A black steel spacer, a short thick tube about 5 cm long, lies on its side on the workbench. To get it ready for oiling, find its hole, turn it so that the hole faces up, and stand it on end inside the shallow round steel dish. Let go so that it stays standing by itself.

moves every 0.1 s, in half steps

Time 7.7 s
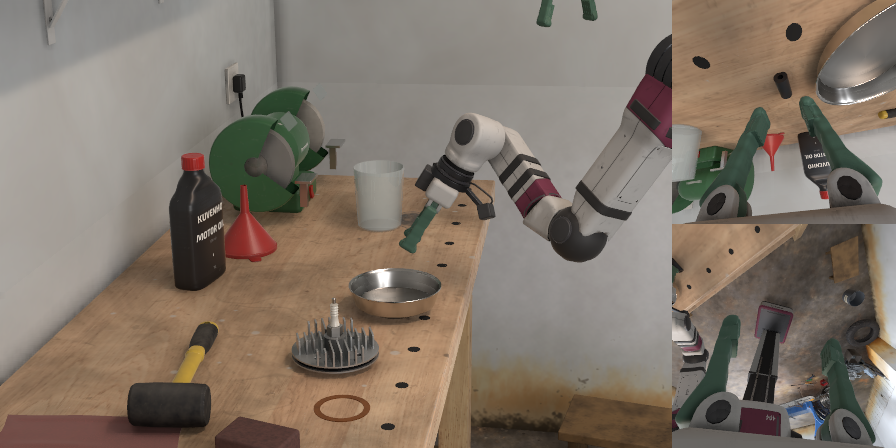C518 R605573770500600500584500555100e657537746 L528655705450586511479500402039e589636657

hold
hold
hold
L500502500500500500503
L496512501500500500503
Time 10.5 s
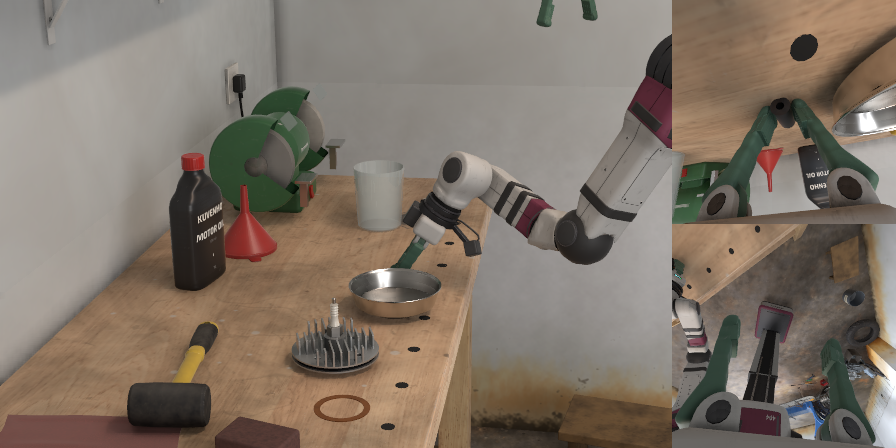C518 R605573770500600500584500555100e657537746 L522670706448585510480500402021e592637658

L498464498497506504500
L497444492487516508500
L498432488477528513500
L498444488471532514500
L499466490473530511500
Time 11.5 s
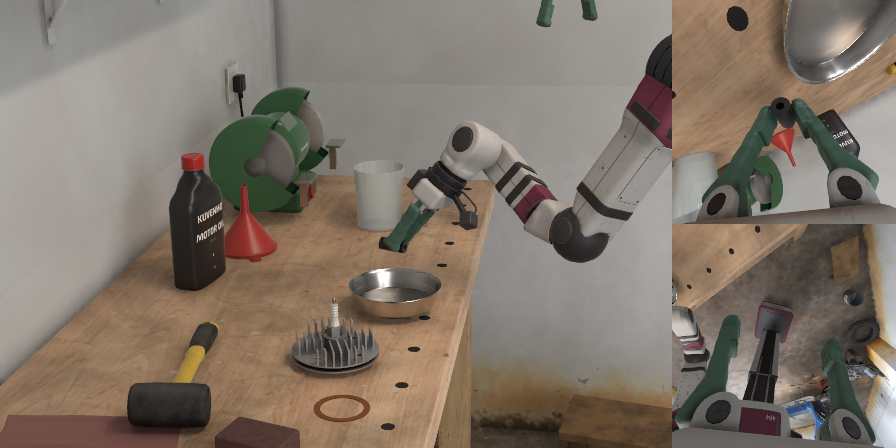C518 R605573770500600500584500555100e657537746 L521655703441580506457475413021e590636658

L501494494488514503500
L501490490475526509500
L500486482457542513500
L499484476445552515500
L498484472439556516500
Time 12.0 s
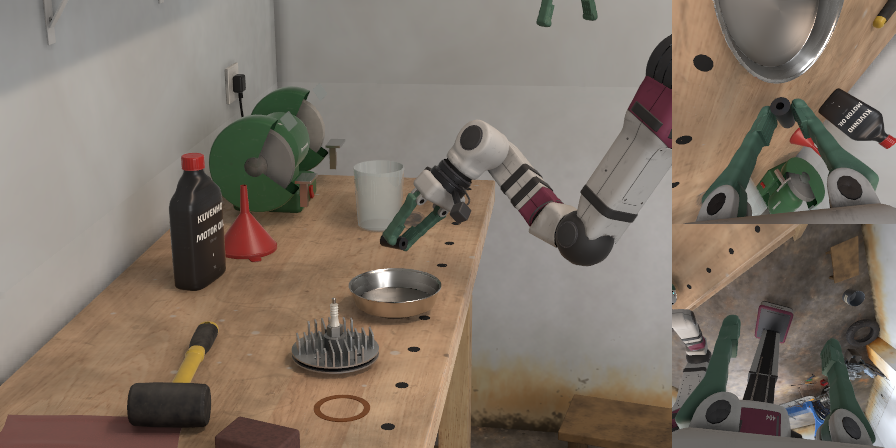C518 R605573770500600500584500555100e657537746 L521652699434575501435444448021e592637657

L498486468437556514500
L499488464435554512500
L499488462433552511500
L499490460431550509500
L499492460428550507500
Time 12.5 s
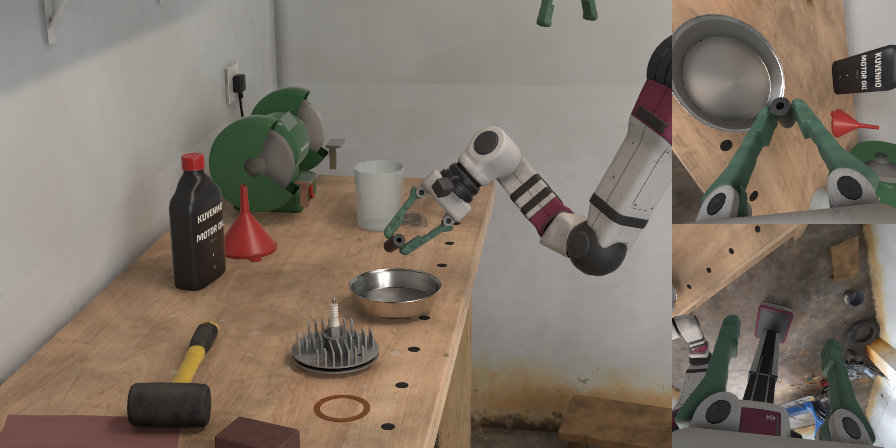C518 R605573770500600500584500555100e657537746 L521649689425566492435429526021e595639652

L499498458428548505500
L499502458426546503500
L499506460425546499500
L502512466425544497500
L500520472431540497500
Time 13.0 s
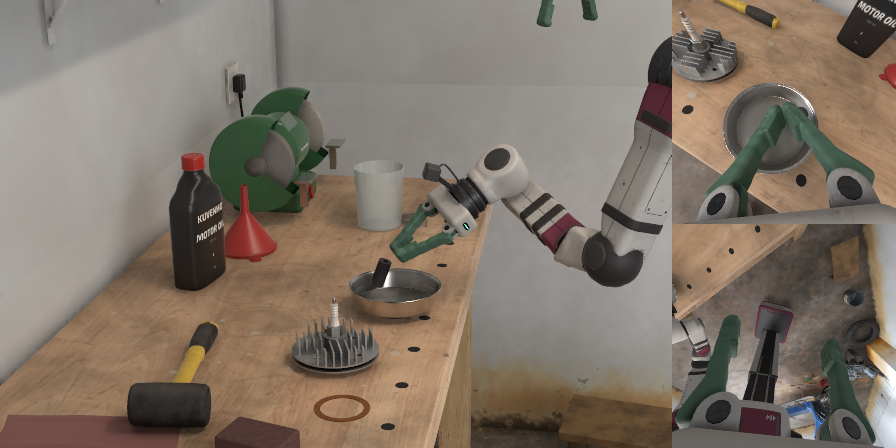C518 R605573770500600500584500555100e657537746 L521651679419556483461471587000e600641645

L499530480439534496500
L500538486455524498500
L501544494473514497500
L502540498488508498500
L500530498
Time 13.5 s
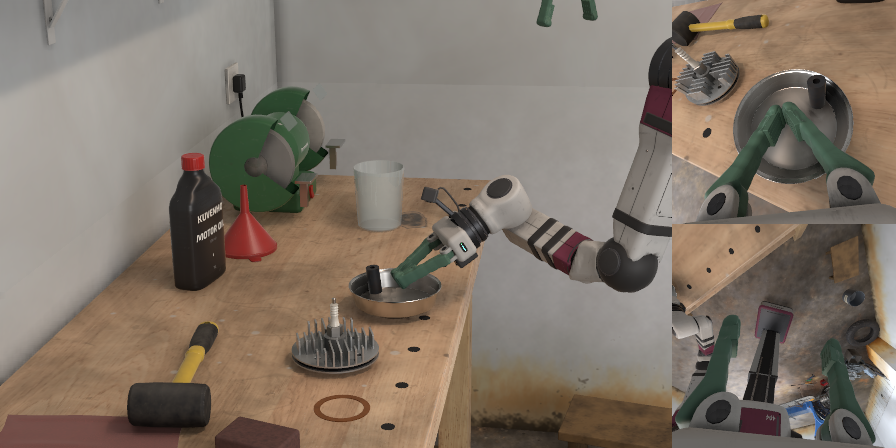C518 R605573770500600500584500555100e657537746 L521661676418553480476500597000e605643643

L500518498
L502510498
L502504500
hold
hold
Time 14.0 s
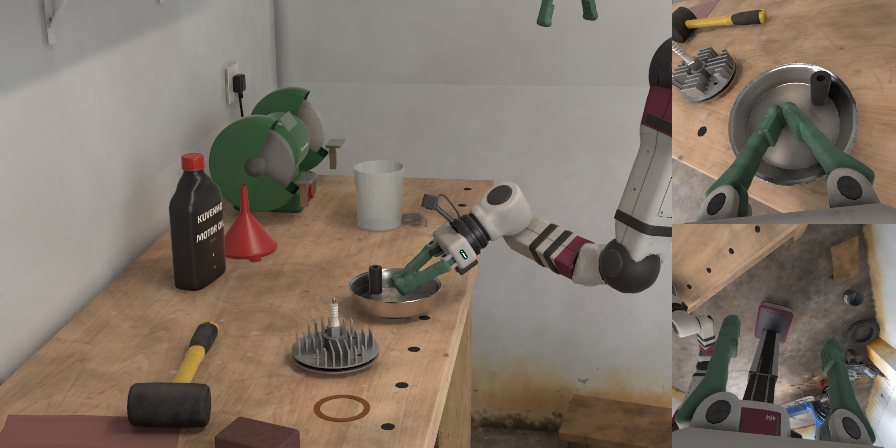C518 R605573770500600500584500555100e657537746 L521663676418553480476500597000e606643642

hold
L500496500500512498536
L498492502499528494500
L497488504497546488500
L497486508496560486500
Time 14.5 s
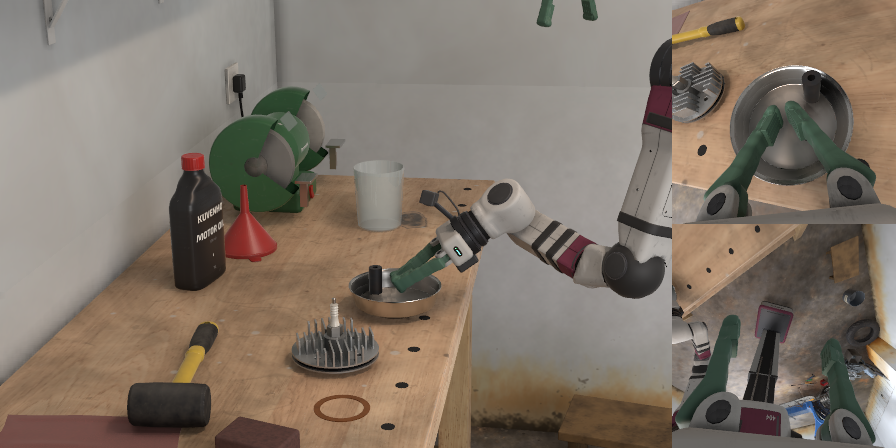C518 R605573770500600500584500555100e657537746 L520661677419558500502502600010e605642634

L495486511496566484500
L494488513496570484500
L492490517498568484500
L492492517498560484500
L494494513498546488500
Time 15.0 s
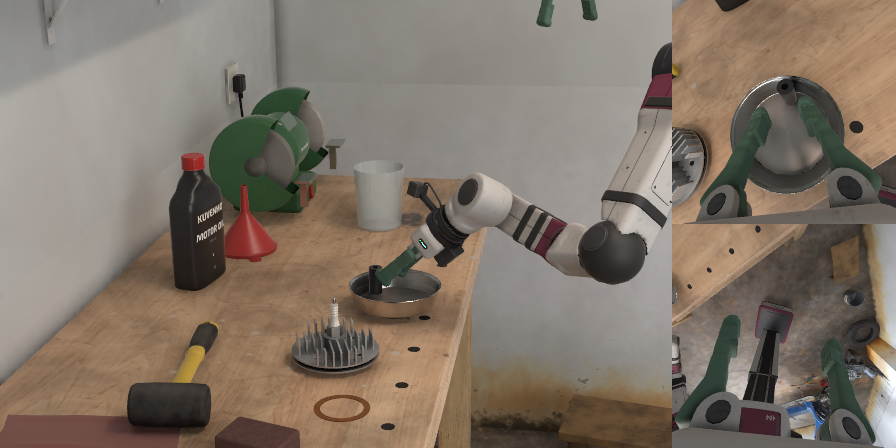C518 R605573770500600500584500555100e657537746 L519659681440569542558501581036e591626611

L497498508499532492500
L499498504499516496500
hold
hold
hold
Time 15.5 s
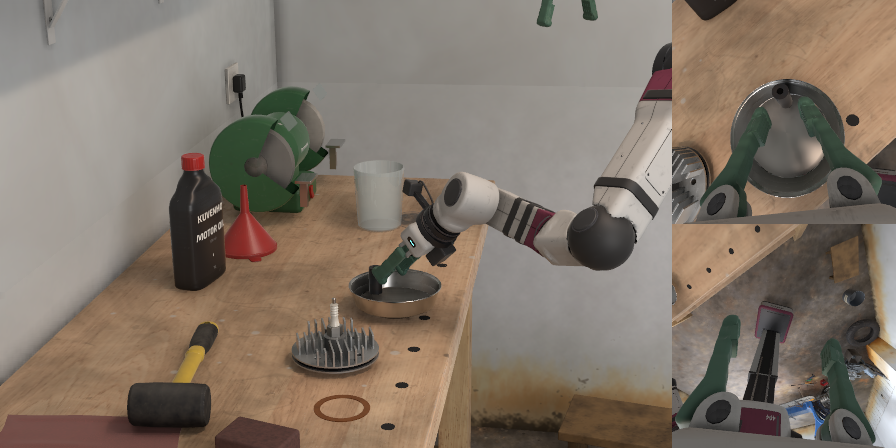C518 R605573770500600500584500555100e657537746 L518659681447570548567500575036e586620607

L489506509
L480510519
L477510523
L478508521
L486506516
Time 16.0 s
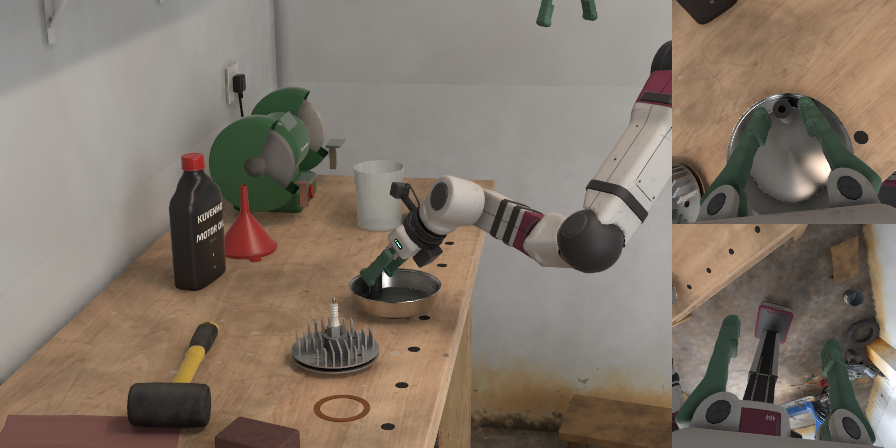C518 R605573770500600500584500555100e657537746 L513661686447570547567500575036e584623614

L491502509
L497500504500500500500
L500500500
hold
L500498500500500500464
hold
L500500500
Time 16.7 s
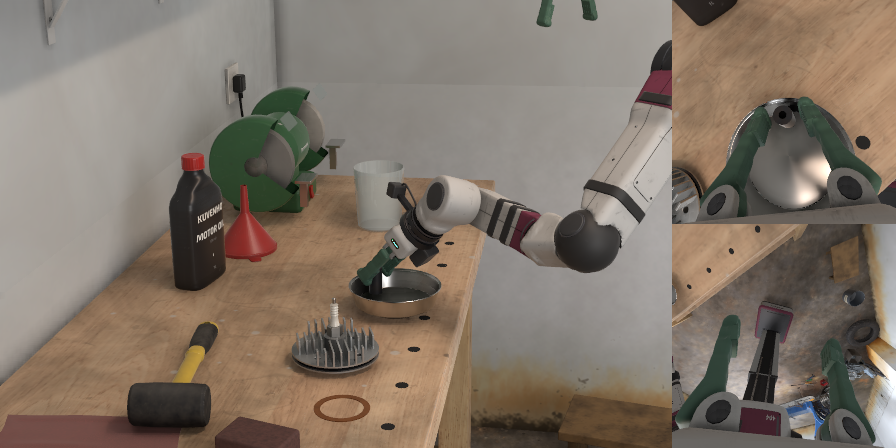C518 R605573770500600500584500555100e657537746 L512661687447570547567500575036e583624616

hold
hold
hold
hold
hold
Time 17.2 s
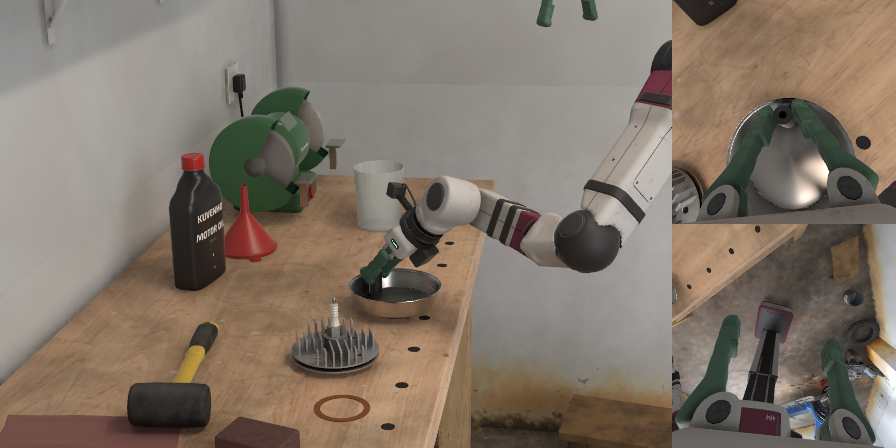C518 R605573770500600500584500555100e657537746 L512661687447570547567500575021e583624616

hold
hold
hold
hold
L503490496500498500500
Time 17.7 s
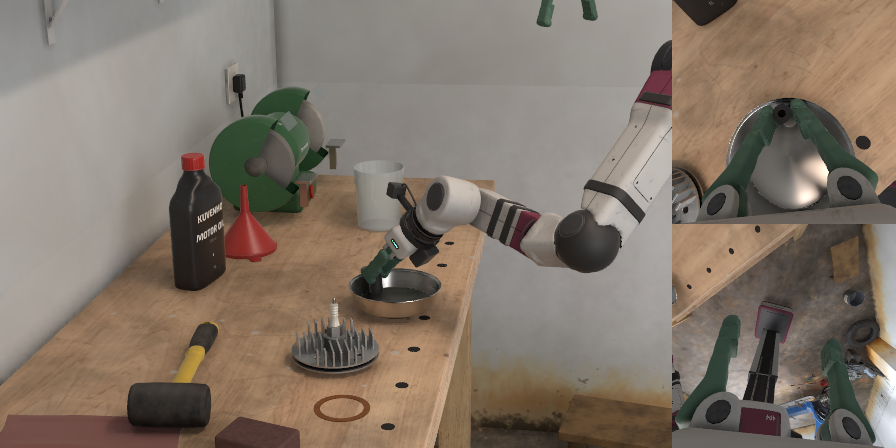C518 R605573770500600500584500555100e657537746 L512661687447570547567500575018e583624616

L509484489500494500500
L517484476500486500500
L526488466500480500500
L530496464500478500500
L526506466500480500500
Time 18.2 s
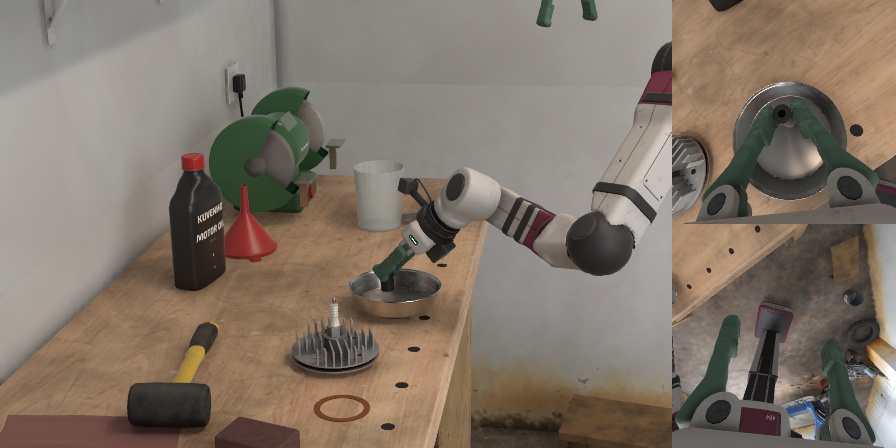C518 R605573770500600500584500555100e657537746 L517658680441571540556500583018e587623610

L515512478500486500500
L507514489
L501512496
L500508498
hold
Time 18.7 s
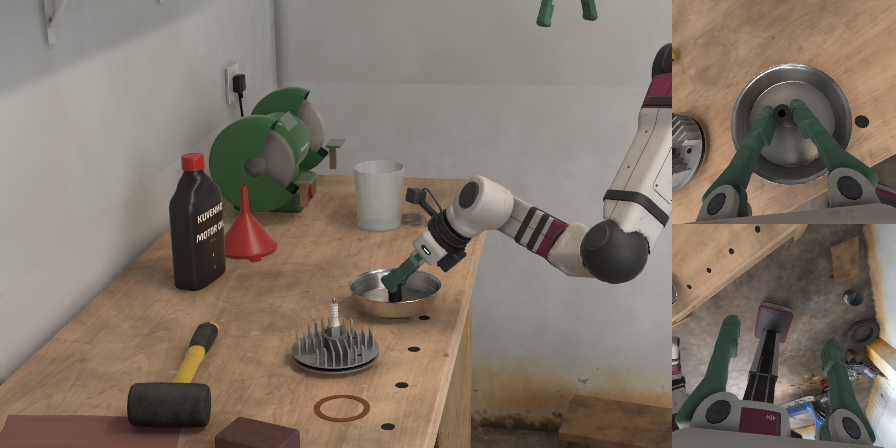C518 R605573770500600500584500555100e657537746 L519661677439571536550500586018e591626609

L502500500500498500500
hold
hold
L500500500500500500524
hold
hold
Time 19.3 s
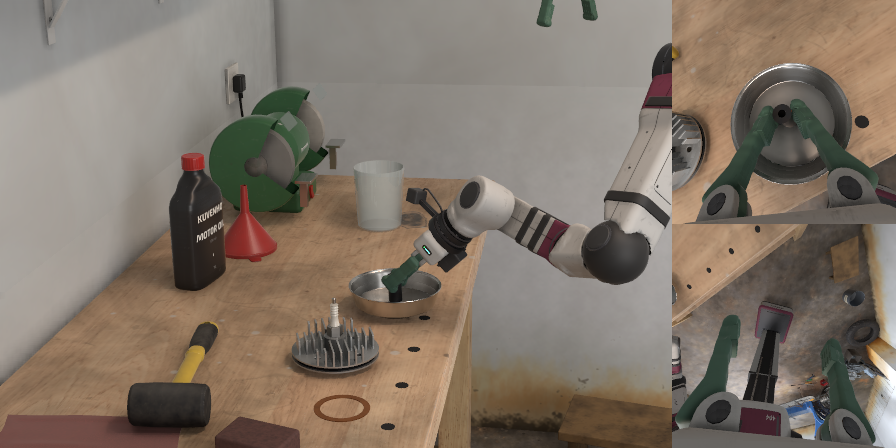C518 R605573770500600500584500555100e657537746 L520661677439570535550500587018e592626609

hold
hold
hold
L500500500
hold
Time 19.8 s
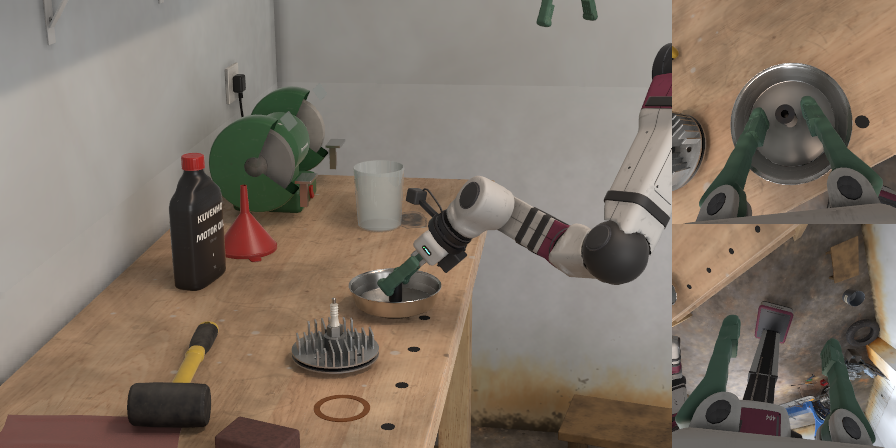C518 R605573770500600500584500555100e657537746 L520661677439571535550500587042e592626609

L500498500
L506486497
L511470495500500500512
L519452490
L524440483500500500538
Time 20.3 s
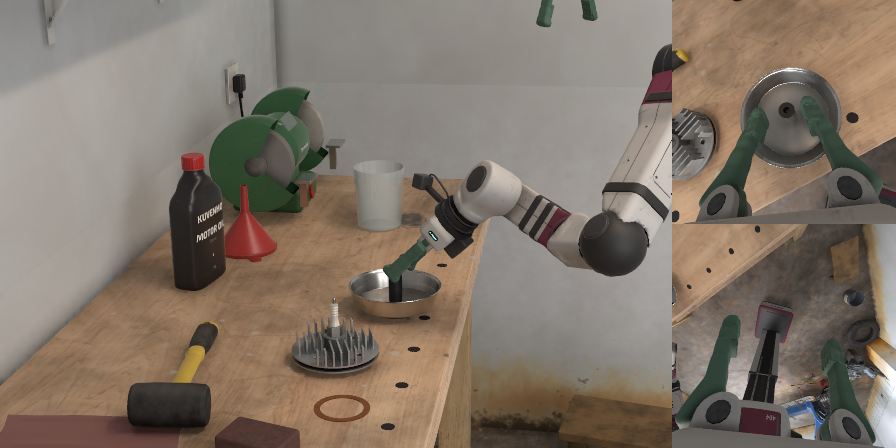C518 R605573770500600500584500555100e657537746 L523653675438570535550500587044e590621605

L526432483
L524432485
L519448490
L513468494
L506484497
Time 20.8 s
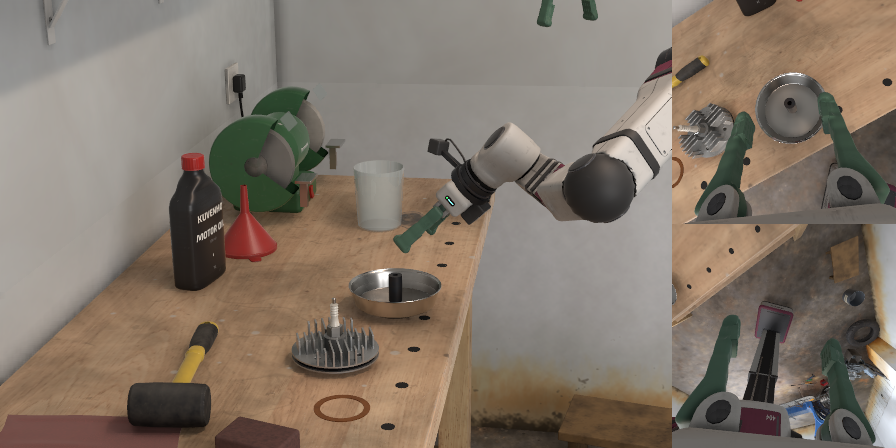C518 R605573770500600500584500555100e657537746 L528640672438570535550500587080e581599594

hold
hold
hold
L500500500
hold
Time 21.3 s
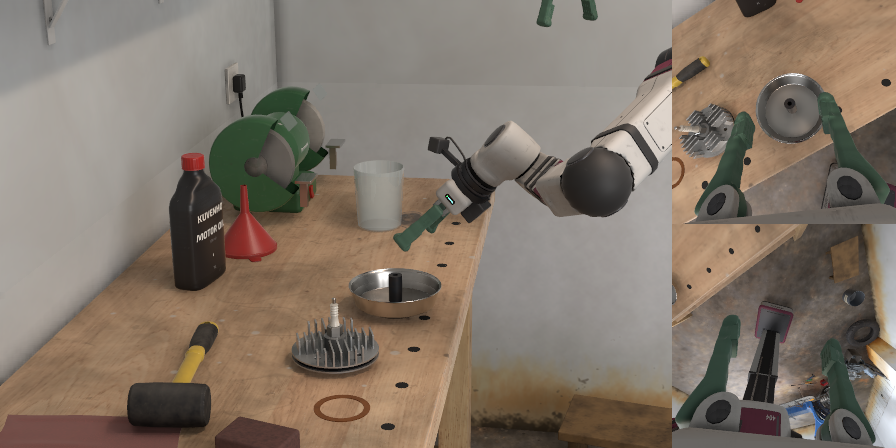C518 R605573770500600500584500555100e657537746 L528640672439570536550500587080e581597594

hold
hold
hold
hold
hold
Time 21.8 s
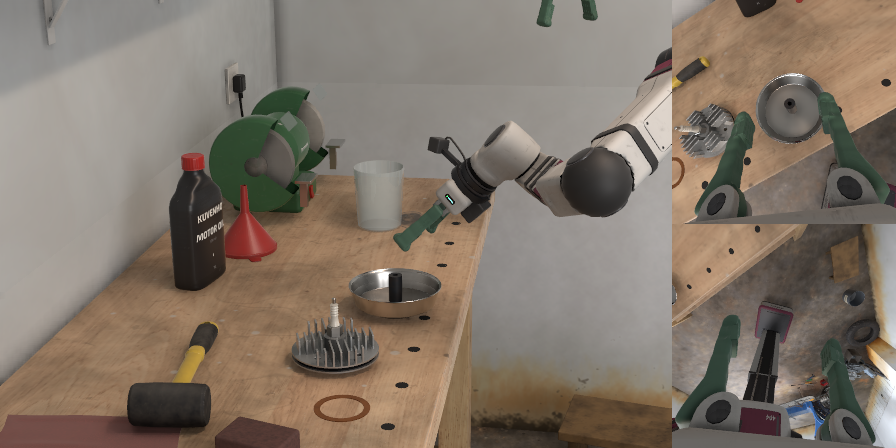C518 R605573770500600500584500555100e657537746 L528640672438570535550500587080e581597594

done
